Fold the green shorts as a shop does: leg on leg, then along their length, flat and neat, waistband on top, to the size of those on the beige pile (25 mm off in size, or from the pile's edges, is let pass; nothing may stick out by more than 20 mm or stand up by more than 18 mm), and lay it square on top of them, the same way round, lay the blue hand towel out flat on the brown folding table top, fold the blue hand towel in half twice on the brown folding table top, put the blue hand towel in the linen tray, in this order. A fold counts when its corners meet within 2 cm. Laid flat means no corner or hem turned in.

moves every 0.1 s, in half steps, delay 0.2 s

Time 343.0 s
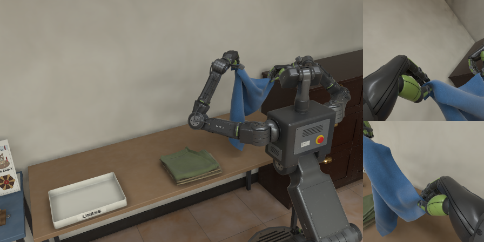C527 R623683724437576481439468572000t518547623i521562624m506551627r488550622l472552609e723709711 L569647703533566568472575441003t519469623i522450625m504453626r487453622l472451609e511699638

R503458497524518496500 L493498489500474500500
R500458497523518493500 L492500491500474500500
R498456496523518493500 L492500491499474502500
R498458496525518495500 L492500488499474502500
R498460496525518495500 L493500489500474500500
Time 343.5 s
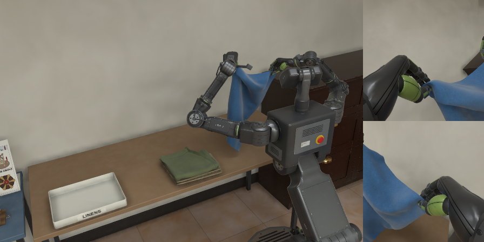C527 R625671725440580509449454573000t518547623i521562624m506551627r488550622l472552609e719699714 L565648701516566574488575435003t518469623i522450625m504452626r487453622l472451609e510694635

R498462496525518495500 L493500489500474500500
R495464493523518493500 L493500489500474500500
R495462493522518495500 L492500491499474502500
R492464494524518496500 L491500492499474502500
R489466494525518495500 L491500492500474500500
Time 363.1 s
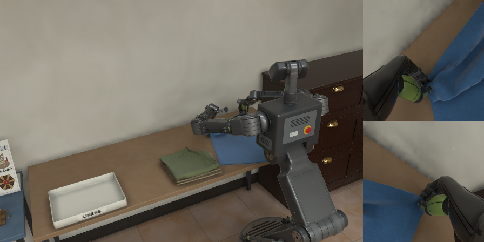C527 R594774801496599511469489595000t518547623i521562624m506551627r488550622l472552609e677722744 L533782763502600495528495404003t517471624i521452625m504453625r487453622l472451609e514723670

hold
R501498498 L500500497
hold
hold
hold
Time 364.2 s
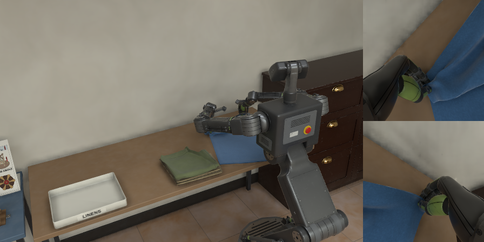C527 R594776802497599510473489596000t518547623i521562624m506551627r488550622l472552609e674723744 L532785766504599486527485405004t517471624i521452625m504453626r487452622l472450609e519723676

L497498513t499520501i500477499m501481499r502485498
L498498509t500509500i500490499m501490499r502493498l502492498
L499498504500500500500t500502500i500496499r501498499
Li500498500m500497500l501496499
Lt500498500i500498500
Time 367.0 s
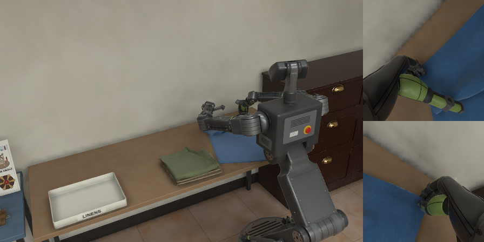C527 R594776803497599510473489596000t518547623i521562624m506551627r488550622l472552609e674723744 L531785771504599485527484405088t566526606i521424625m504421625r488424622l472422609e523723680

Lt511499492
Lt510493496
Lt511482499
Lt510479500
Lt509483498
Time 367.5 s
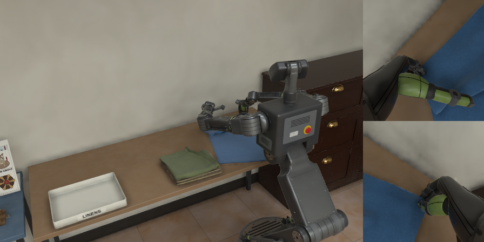C527 R594776803497599510473489596000t518547623i521562624m506551627r488550622l472552609e674723744 L531785771504599485527484405083t583520597i521424625m504421625r488424622l472422609e523723680

Lt508490495
Lt508494493
Lt508496492
Lt508496492
Lt507496491
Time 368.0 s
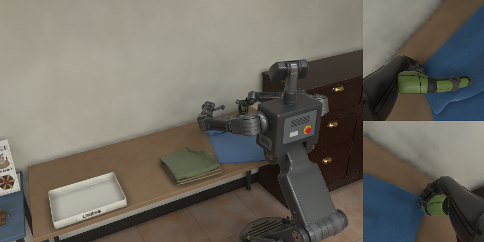C527 R594776803497599510473489596000t518547623i521562624m506551627r488550622l472552609e674723744 L531785771504599485527484405062t598499592i521424625m504421625r488424622l472422609e523723680

Lt507495491
Lt507495490
Lt506496491
Lt506496490
Lt505495490
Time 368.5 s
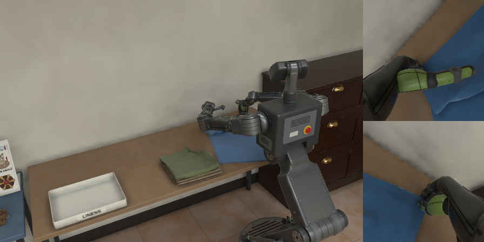C527 R594776803497599510473489596000t518547623i521562624m506551627r488550622l472552609e674723744 L531785771504599485527484405055t610492577i521424625m504421625r488424622l472422609e523723680

R502502501 L500500503504502501500t505495490l500501500
R502506507498502499500 L500502510509502502500t504495490e502498501
R504508514497504500500 L499504514513502503500t504495490
R506508518497504500500 L498506519515504504500t503495491
R508510519498504499500 L498508522517504504500t503496492
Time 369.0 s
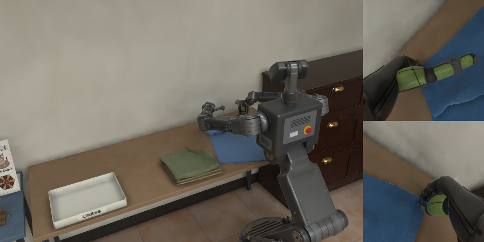C527 R594777804497600509473490596000t518547623i521562624m506551627r488550622l472552609e674723744 L531786773503599489526489404047t618484561i521425625m504421625r488424622l473422609e523723680

R506512518498504499500 L498506522519504505500t502497493
R506514518500504500500 L498506522519504505500t501498496
R506514518500506500500 L501508524520506504500
R507512516500506500500 L503508525520506504500
R507510516498504499500e483496499 L503508528519504505500
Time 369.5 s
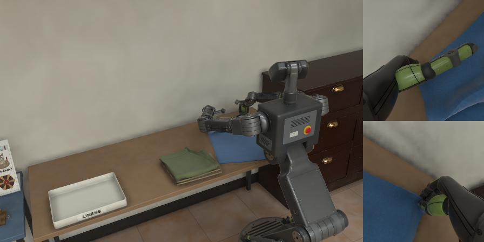C527 R596781809498600508477492597000t518547623i521562624m506551627r488550622l472552609e671724744 L530787780499600506523506403041t621479551i521425625m504422624r488424622l473422609e523725679

R507510516498504499500 L504508527519504505500
R506506515499504502500 L503506525520504504500
R506508512 L500506526520504504500
R507506513498502499500 L498506524520504504500
R507504511 L500506523519502502500
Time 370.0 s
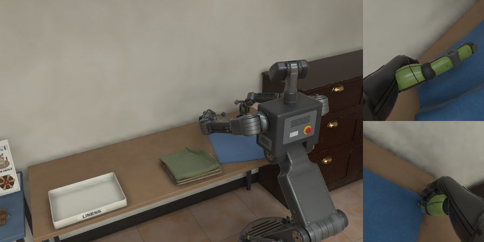C527 R598784814498600506481494598000t518547623i521562624m506551627r488550622l472552609e667724743 L530789789496597525518525405041t621479550i521425625m504421625r488424622l473422609e526730679

R505502509500502500500 L501506521516502503500
R505502507 L500506516513502503500
R502502504 L501506508509502502500
R502500501 L500504503
L501502498
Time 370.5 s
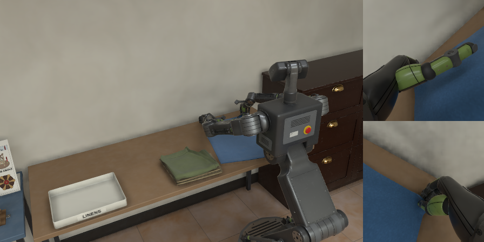C527 R599786817499600505482494598000t518547623i521562624m506551627r488550622l472552609e665725743 L530790795494592539514540409041t621479550i521425625m504421625r488424622l473422609e531734681

hold
L503502497500500500500
hold
hold
R500496500t501526486i499487496m499487493r500501500l500501500 L500502500
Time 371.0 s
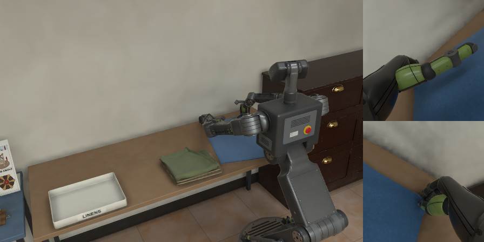C527 R599786817499600506482494598000t518547623i521562624m506551627r488550622l472552609e664725743 L529790796494591541514541410041t621479550i521424625m504421625r488424622l473422609e532735681

R500496503t499511493i499495498m499498496r499508501l498508501 L500502503
R498496506t498485501i500508501m500512499r499517501l498520501 L502500504
R497496507t498471502i500516501m502524500r498525500l500525500 L502496504
R498494506t497467503i501516501m501524500r501517499l501519499 L502488501
R500492503t498476501i500510500m501514499l502510499 L501478498
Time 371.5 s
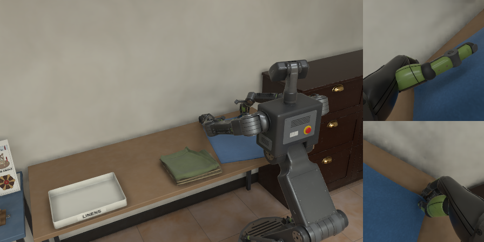C527 R599786819499600506482494598004t517543622i521566625m503557626r487562623l470566611e663725743 L529790797494591541514541410041t621479550i521424625m504421625r488424622l473422609e533734682

R502486501t499490500m500509499r501507499l501505499 L501466496
R502476501r500505500 L499458492
R501462498m500503500r500504500 L502450488
R501452496498500499500 L504448488
R501466496 L505466491
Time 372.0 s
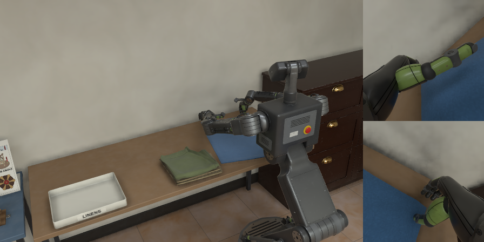C527 R599782820499600506482494598051t515514625i521579625m504579625r487579622l473582609e662723743 L529783797494591540514541410041t621479550i521424625m504421625r488424622l473422609e530732682

hold
hold
hold
R500484490 L501482486497500500500t495508514i500491500m500495500r500491500l500491500e488484496
R498466480500498500500 L501466473493498499500t476519541
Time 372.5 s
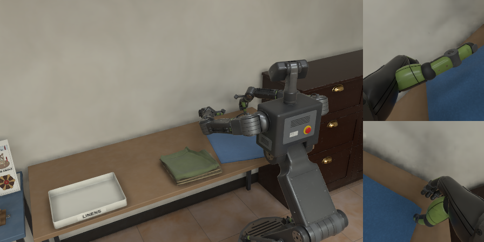C527 R599777820499600505482495598051t515514625i521580625m504580625r488580622l473582609e663721744 L530777796494591540514540410041t621479550i521424625m504421625r488424622l473422609e526729680

R498448470500494500500 L499452463488498498500t450523559
R497442462497492500500 L500446456485498496500t423516555
R495444452497492500500e528476507 L498446449483498496500t416498534
R493454442497492500500 L497452446483498496500t442496513
R496468438498494499500 L500462443484500497500t472492502
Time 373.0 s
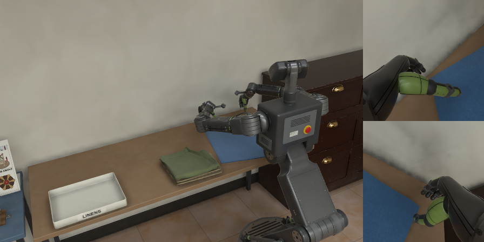C527 R598766813499600504478496597051t515514625i521580625m504580625r488580622l473582609e669717745 L529767787495595531516532407074t558504618i521416625m504416625r488415622l472413609e519723675

R499472435498496499500 L502470440487500497500t493493499
R500476430497496500500 L504472441488498498500t498498500i500503500m500501500e473476470
R499480425497496500500 L504474441488498498500t500488501i500508500m500504500
R501482423496496499500e517490501 L505476440487498497500t500497500i500499500m500500501
R502482422496496499500 L508478437488498496500i500497500
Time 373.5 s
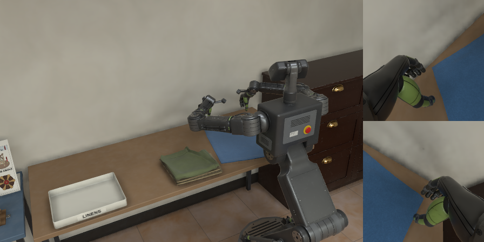C527 R597758795499600503473497596051t515514625i521580625m504580625r488580622l473582609e677714746 L529758771496598519518520404062t515494624i521417625m504416625r488415622l473413609e510716667

R501484416498494499500 L506478435490498497500
R503488414498494499500 L506482435488500498500
R502492419 L508488439488500498500t500501500
R504494426496498499500 L506492445490498497500
R504496438496496499500e500498500 L504494457491498498500e489488478
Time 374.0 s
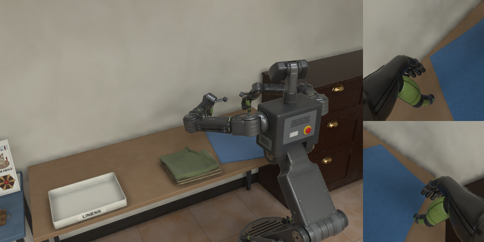C527 R597754773500600502469498595051t515514625i521580625m504580625r488580622l473582609e682713746 L531753754498600509520509402059t515490624i521416625m504416626r488415622l473413609e503712657

R505498453 L502494468
R504500473 L504496483497500500500
R503500490
hold
hold
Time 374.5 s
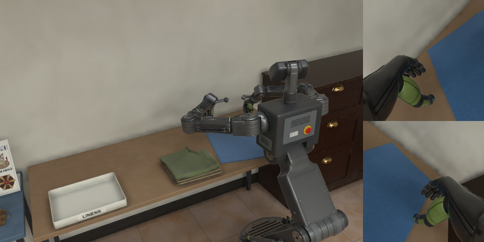C527 R597754761500600500467500595051t515514625i521580625m504580625r488580622l473582609e683713746 L531753745499600504521504402060t515491624i521416625m504416626r488415622l473413609e501709651

hold
B499500500
B492502500
B480506500
L502494491500500500500 B466510501
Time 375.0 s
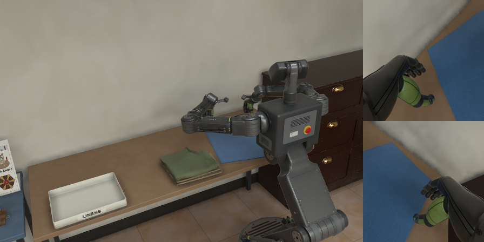C527 R598754761500600499467500595051t515514625i521580625m504580625r488580622l473582609e683713746 L531753745499600504521504402060t515491624i521416625m504416626r488415622l473413609e501709651

L502492488 B455513501
B447515501
B444516501
B444516502
B450514502
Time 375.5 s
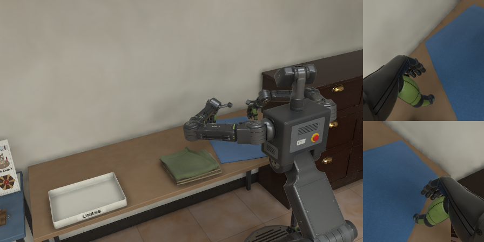C527 R601754737500600500467500594051t515514625i521580625m504580625r488580622l473582609e686713726 L535752721499600504521504402060t515491624i521416625m504416626r488415622l473413609e503709631

B459511501
B470508500
B483505500
hold
hold
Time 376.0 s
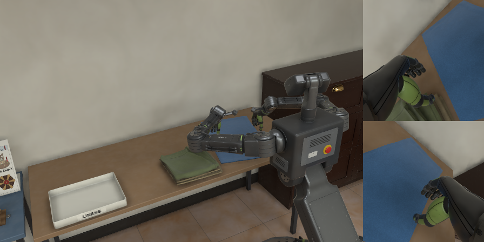C527 R604754713500600500467500594051t515514625i521580625m504580625r488580622l473582609e689714701 L538752697499600504521504402060t515491624i521416625m504416626r488415622l473413609e508709605

hold
hold
hold
hold
hold
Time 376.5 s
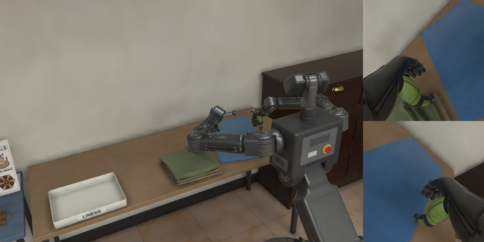C527 R603754714500600499467501594051t515514625i521580625m504580625r488580622l473582609e689714699 L537753698500600503521503402060t515491624i521416625m504416626r488415622l473413609e508709604

hold
hold
hold
R517500483t500496499i500505500m500505500r500505500l500505500 L509500486500502500500
R532502467 L517504473497504500500
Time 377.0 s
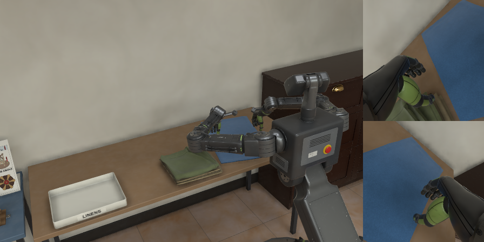C527 R603754714500600500467500594051t515514625i521580625m504580625r488580622l473582609e689713699 L538753698499600503521503402060t515491624i521416625m504416626r488415622l473413609e508709604

R544508456498500499500 L524510461497508500500
R549516449496498499500t500498500 L526518452497510500500
R551522446 L524526448496510499500
R552528449498498499500 L524532448496510499500
R545534457497498497500e537512489 L521536455496512499500
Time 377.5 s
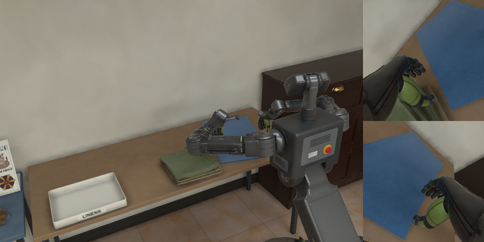C527 R613757703500600498466502594060t515509624i521584625m504584625r488585622l472587609e696715698 L542756688499600501515501401060t515491624i521416625m504416626r488415622l473413609e506710599

R538538466 L516538467493512499500
R527542473496498499500 L513544477493512499500
R515546479496498499500 L510550485496510499500e501512496
R504550488 L503556493496506499500
R498554496497500497500 L500560497496504499500
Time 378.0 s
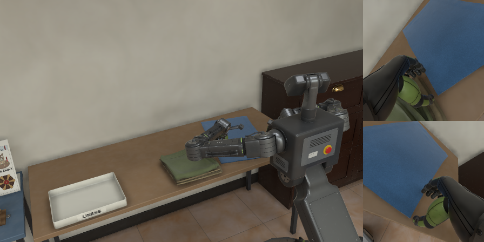C527 R623768694501600496465505593060t515509624i521584625m504584625r488585622l473587609e706720694 L547768679500600496505496400060t515491624i521416625m504416626r488415622l473413609e505714593

R498556499 L501558498
R501556496e502520491 L504554495
R501546496499500502500 L504542495500500500500
R498534499 L503530497
R500520500500500500500 L501518498
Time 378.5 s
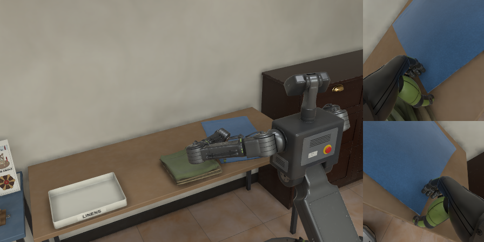C527 R623783692503600493464507593060t515509624i521584625m504584625r488585622l473587609e706727692 L547783678501600493502493400060t515491624i521416625m504416626r488415622l473413609e506720593

hold
Lm500499500
hold
L503502497m499498500
R508500496500498500500 L506502492
R515500494 L513502487497498500500
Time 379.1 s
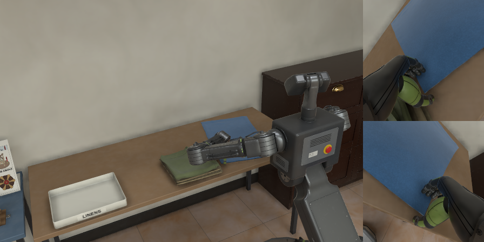C527 R623786693502600494464507593060t515509624i521584625m504584625r488585622l473587609e706729691 L547786678500600494502494400059t515491624i521416625m504417625r488415622l473413609e507721593

R520500491498496499500 L521502481497494500500i501499500
R524500489498494499500 L527502473499494502500
R527502489498494499500 L529500467500494500500i501500501m501500501
R529502487500494500500i501499500 L531500466498494499500
R529502487500492500500 L532502467497492500500
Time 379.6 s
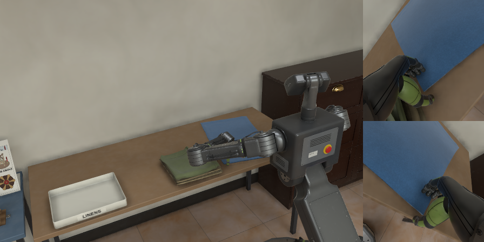C527 R627786691503600494461507592061t515509624i521585625m504585625r488585622l473587609e710728690 L552786674500600495505495400061t515491624i521414625m503415625r488415622l473413609e507723593

R529502487497492500500 L535502467497492500500i500502500
R531502487498494499500 L536502465498494499500m500501500
R533502485500494500500 L535504467498494499500
R531504487500494500500i499499500m499499500 L534504468500494500500i500502500m500502500e503510505
R530504488500494500500 L532502470500494500500
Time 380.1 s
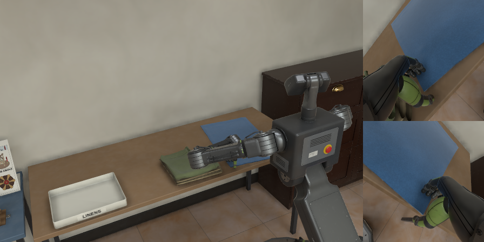C527 R634786688502600495455506589061t515509624i522585625m504585625r488585622l473587609e718726687 L560786666501600495512495401061t515491624i521415626m504415625r488415622l473413609e507726591

R527504489504494501500m499499501 L530504470504494501500
R523506488509494505500 L527504473509494502500i500502499
R523508488515496510500 L524506473516494503500
R523510485518496512500i500498500 L521510474522496505500
R520512485521496512500 L519510474525496505500
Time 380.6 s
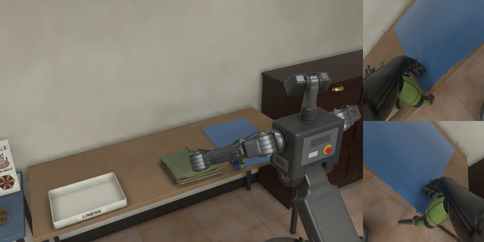C527 R640787686499600501450498586061t515509624i521585625m504584625r488585622l473587609e727725682 L568787659500600502518502402060t515491624i521416625m504416625r488415622l473413609e509730591

R517514488521496512500 L518510478525496505500
R515514491520496514500i500499501m500499500e520504478 L515512481525496505500
R515512491520498514500 L514512483525496505500
R515512491520498514500 L515512484523498506500i500500501
R512512492520498514500i500498500m500498500 L514512486523498506500e514528486
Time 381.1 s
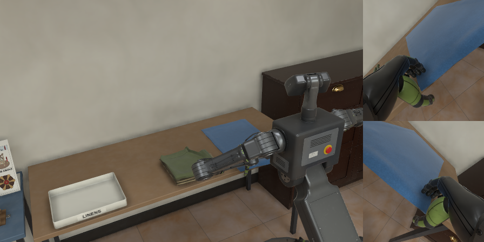C527 R644789684486597522448474581061t515509624i521585626m504586626r488585622l473587609e735727674 L572789654494597526521526406060t515491624i521417625m504415625r488415622l473413609e512739584

R511512493518498512500 L513510487523498506500i500500501m500502500
R511510496517498511500m500497499 L510508490520498504500
R510508498514500509500 L506506492516498503500m500503500
R504506498509500508500i500498499m501497500 L505506494513498503500
R501504498505500504500
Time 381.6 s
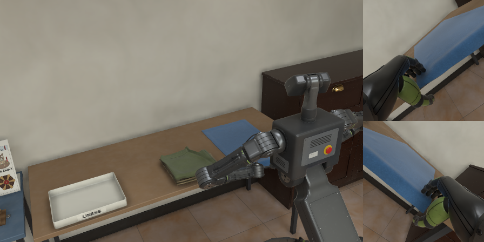C527 R646791683474589538451454574061t515509624i521585626m504585625r488585622l473587609e738730669 L575791652489589545521546414061t515491624i521415626m504415626r488415622l473413609e515746580

Li500501499
hold
Lm500502499
Rm500498500
L500500500
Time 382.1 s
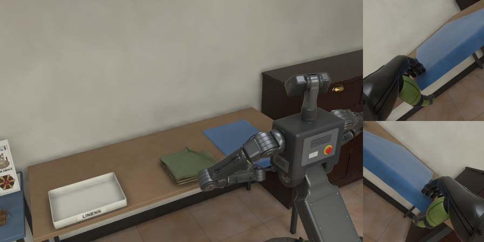C527 R647792683472586542452450572060t515509624i521584625m504585625r488585622l473587609e739731668 L576792652488586549521550416060t515491624i521416625m504415626r488415622l473413609e517748579

Lm500502500
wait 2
Ri500499501
Li500500501
R500502500500500500500 L500500500502500501500
R502504501505500504500 L498504499507500501500
R502506501511500506500m499498500 L497506497513500503500
R502508501515500510500 L497508497519500505500
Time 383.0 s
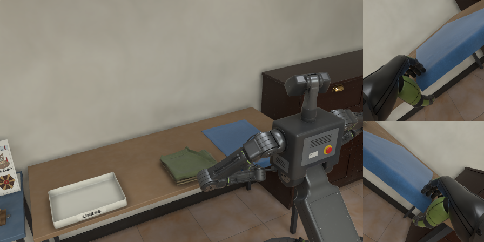C527 R647792683471586542452449571060t515509624i521584626m504584625r488585622l473587609e739731668 L576792652488586550520552417060t515491624i521416626m504416625r488415622l473413609e517748579

R502510501520500514500i500500499 L497510497523500506500
R502512501521500515500 L497510497526500506500i499500499e511512496
R502512501523502516500 L498510499528500507500
R502512501525502517500m500498500 L500510500528500507500
R502512501525500517500 L500510500529500506500
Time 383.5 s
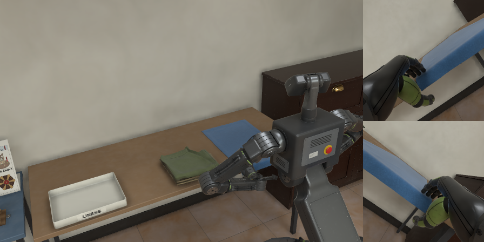C527 R647794683462573556459432561060t515509624i521584625m503584625r488585622l473587609e737736666 L575794652484573567517569429060t515491624i521416625m504416625r488415622l473413609e519751576

R500512503525500517500e476534498 L499512502531500507500i501500500m501501500
R499510502525502517500 L500512503529500508500
R497510503525502517500m501497499 L497510503528498507500m500500501
R496508505525500517500 L497510503528500507500
R496506505523500513500i500499501 L498506506526500506500
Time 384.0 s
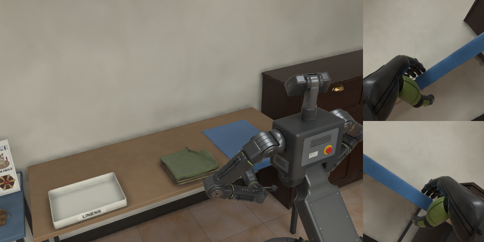C527 R646796684452551571472414542061t515509624i521585625m504585626r488585622l473587609e732745665 L575796652479550584512587451060t515491624i521415625m505416625r488415622l473413609e524757576

R494500508518500512500 L498500512522500505500
R490484510512500510500 L497484516513500503500e503502518
R488472511506502505500m500499500 L497472516506500502500m500500499
R491466508504502501500m500502500 L501466508504500501500
R495466506503500500500 L503466503
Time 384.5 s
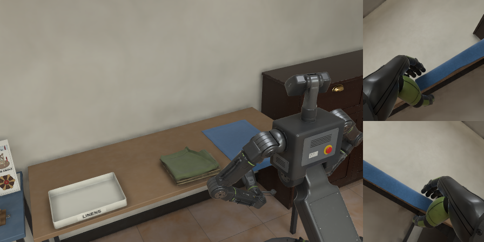C527 R645794686447532578482405527059t515509624i521584626m504582625r488585622l473587609e726752664 L575794655478532592508595469060t515491624i521415625m504416626r488415622l473413609e529761580

R499468502 L502468501m500499500
R498472499 L497472503
R498478499 L496478502
R497484500 L497482500
R500490500 L498490499
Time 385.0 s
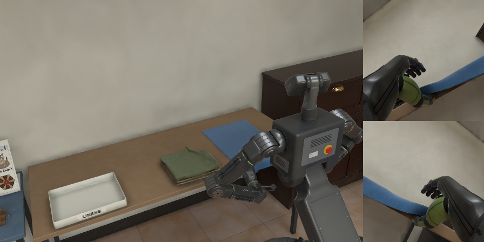C527 R644786687447531579482405526060t515509624i521584626m504584625r488585622l473587609e729748665 L575786657477531592508595470061t515491624i521415625m504416625r488415622l473413609e526758580

hold
hold
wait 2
R497500500
L497500500
hold
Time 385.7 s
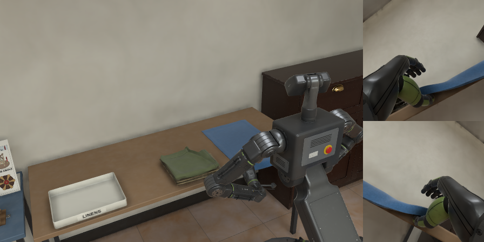C527 R644785687447531579482405526060t515509624i521584626m504584625r488585622l473587609e730747665 L574784656477531592508595470061t515491624i521415625m504416625r488415622l473413609e525758579

R499498502
L499498502
hold
R500502497t500505500i500497499m500495500r500495500l500494500 L500502500t500494500i500506500m500505500r500505500l500505500
R501508493e492504504 L502508494
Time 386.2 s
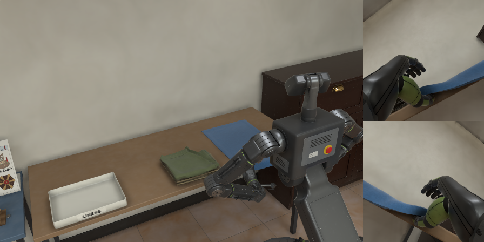C527 R643785687447531579482405526060t515509624i521584626m504584625r488585622l473587609e729747665 L574784657478531592508595470061t515491624i521415625m504416625r488415622l473413609e525757579

R502512491t500505500i500496500m500496501r500495500l500495500 L503512490i500506500m500505500r500505500l500505500
R502510494t500504500i500495500m499496500r500495500l500495500 L502510491t500496500i500505500m500505500r500505500l500505500
R502506494t500504500i500495500m499496500r500495500l500494500 L502508494t500496500i500505500m500505500r500505500l500505500
R500502497t500504500i500495500m500495500r500495500 Li500504500m500505500r500505500l500505500
Rt500504500i500495500m500496500r500495500l500495500 Lt500496500i500504500m500505500r500505500l500505500
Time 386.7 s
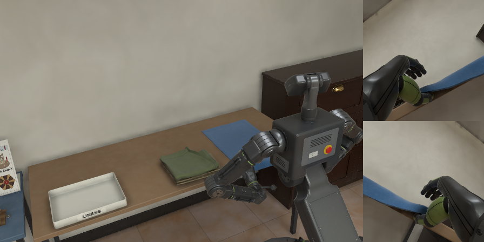C527 R644787686447531579482405526048t515515624i521578625m504578625r488578622l473579609e728748665 L575787655477531592507595470047t515484624i521423625m504423625r488422622l473421609e526758579

Rt500504500i500495500m500496500r500495500l500495500 Lt500496500i500504500m500505500r500505500l500505500
Rt500504500i500495500m500495500r500495500l500495500 Lt500496500i500504500m500505500r500505500l500505500
Rt500504500i500495500r500495500l500495500 Lt500496500i500504500m500505500r500505500l500505500
Rt500504500i500495500m500496500r500495500l500495500 Lt500496500i500504500m500505500r500505500l500505500
Rt500504500i500495500m500495500r500495500l500495500 Lt500496500i500504500m500505500r500505500l500505500
